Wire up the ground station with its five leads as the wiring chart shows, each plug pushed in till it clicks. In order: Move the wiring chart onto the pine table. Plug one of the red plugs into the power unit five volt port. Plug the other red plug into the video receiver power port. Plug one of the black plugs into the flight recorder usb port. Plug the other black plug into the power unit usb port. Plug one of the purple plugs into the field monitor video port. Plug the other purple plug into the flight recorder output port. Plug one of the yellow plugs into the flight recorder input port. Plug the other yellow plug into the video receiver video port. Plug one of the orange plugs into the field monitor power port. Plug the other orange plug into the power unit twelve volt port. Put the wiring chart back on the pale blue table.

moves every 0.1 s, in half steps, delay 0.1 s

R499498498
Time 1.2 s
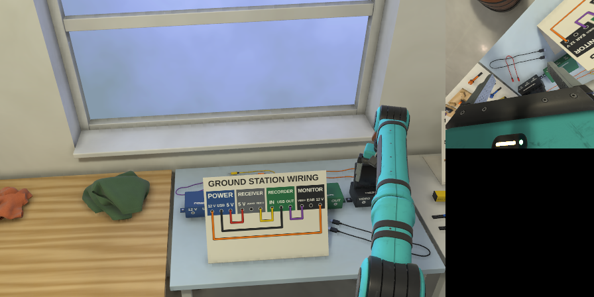C536 R606739522500600500409500541110

E496510
E485535
E470568
E458596
E454607
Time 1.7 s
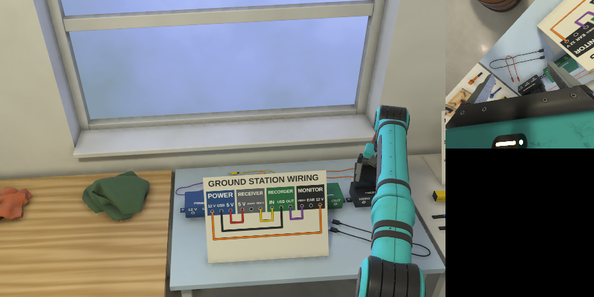C536 R605739522500600500409500541110

E459596
E472566
hold
hold
hold
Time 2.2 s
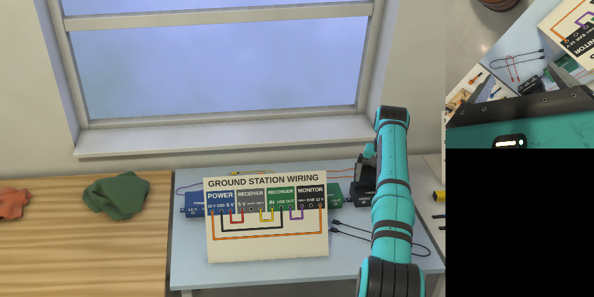C536 R605739522500600500409500541110

hold
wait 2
R483498506503490501460
R464500512508476503460
R434502524514458507460
R413502531517444511460
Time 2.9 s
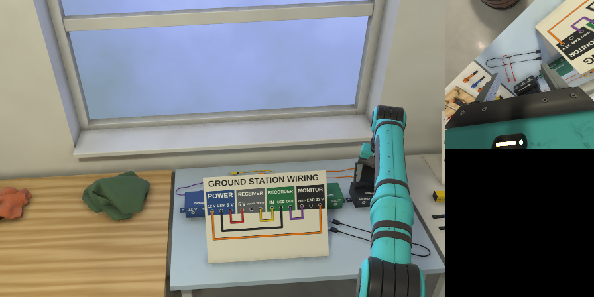C536 R600739524498600503405497530067

R397502538519434515477
R390500542518430519500
R386500542518428520500
R384500543516428522500
R384502545513428526500
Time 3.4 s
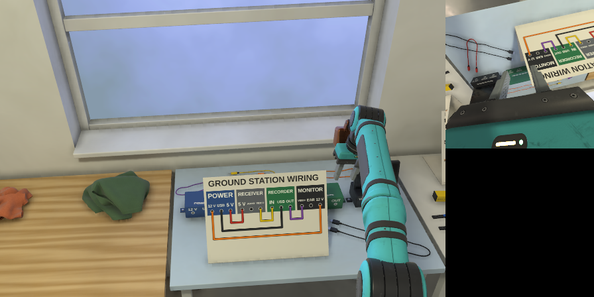C536 R576740533482598511404485477044

R383504544510430527500
R383504543505430527500
R383502538504430529500
R383500534500430529500
R387502531498430527500
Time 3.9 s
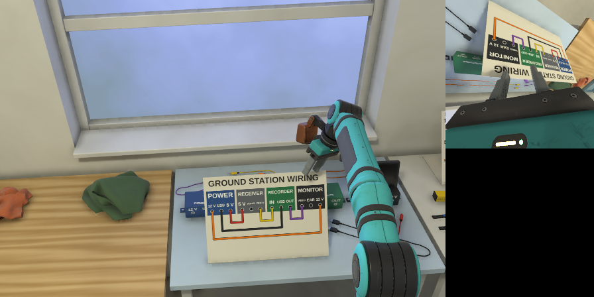C536 R551741542460592499434470431044

R386500529494432525500
R386500529490432526500
R388498530487434524500
R395500531486436522500
R410502528487442519500
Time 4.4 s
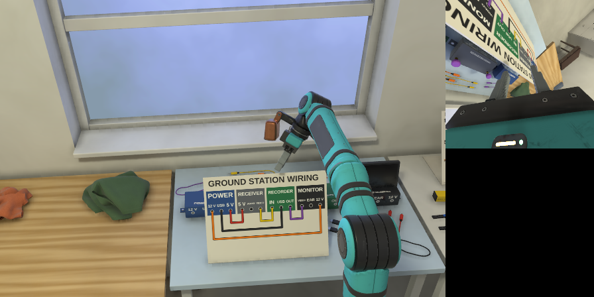C536 R526742550453583470481457412044

R429504521487452515500
R453510511489468509500
R472516505494482506500
R488512498
hold
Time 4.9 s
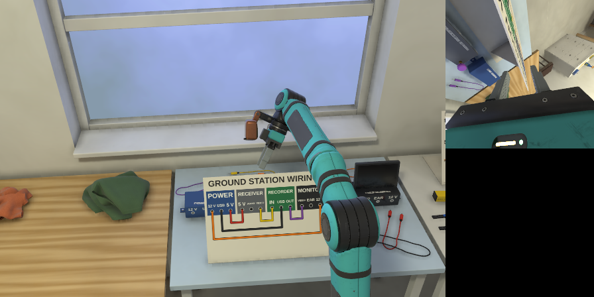C536 R516744553456577454505451413044

hold
hold
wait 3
R502494496
hold
hold
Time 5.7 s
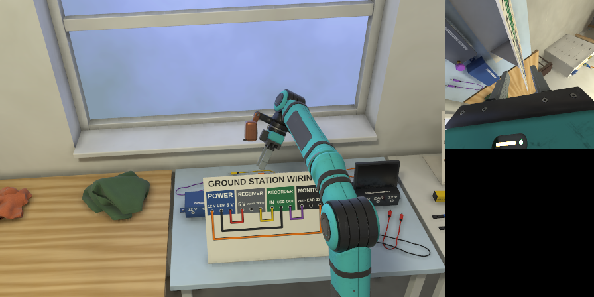C536 R516744553456577454506451413044

hold
hold
R501512490
R503528482
R504542474
R506544472
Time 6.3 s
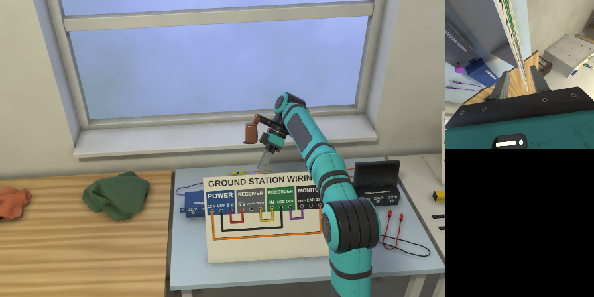C536 R516749551456577454506451413044

R504540474
R503532478
R501518486
hold
hold
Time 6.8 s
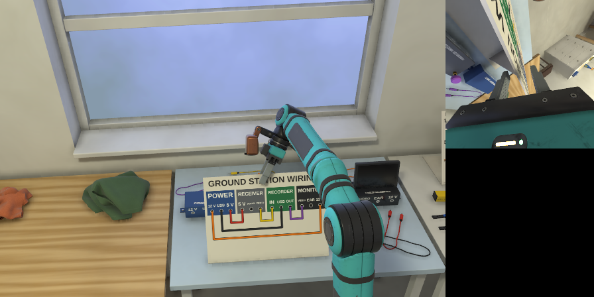C536 R516755547456577454506451413044

hold
R502498496500500500460
R502498496500500500460
R500498496500500500468
hold
R500498498
